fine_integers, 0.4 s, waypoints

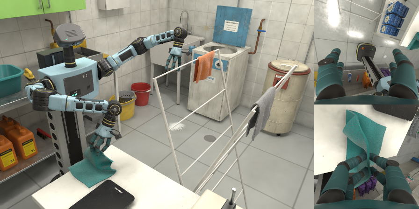R 527 -222 949, -8 -49 -87, 13 -87 48, 0, tips 18 -6 131, 19 10 132, -19 12 130, -19 -1 129. L 468 450 1155, 3 -33 -94, 22 -92 33, 112, tips 19 66 131, 19 -66 131, -19 -66 131, -19 66 131. Camera 1311 -775 1701, -54 69 -48, 78 63 2
52655,-22170,94890,26251,1383,-1475,0,1837,-566,13074,1857,1029,13163,-1857,1213,12996,-1857,-85,12927,46806,45039,115459,27822,3180,-164,11170,1857,6609,13105,1857,-6611,13103,-1857,-6611,13102,-1857,6612,13102

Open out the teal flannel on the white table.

52216,-25506,93285,25840,-117,-698,45,1844,805,12380,1857,-1143,12100,-1857,-405,12210,-1857,1452,12037,46804,44998,115479,27831,3181,-160,11170,1857,6609,13105,1857,-6611,13103,-1857,-6611,13102,-1857,6613,13102
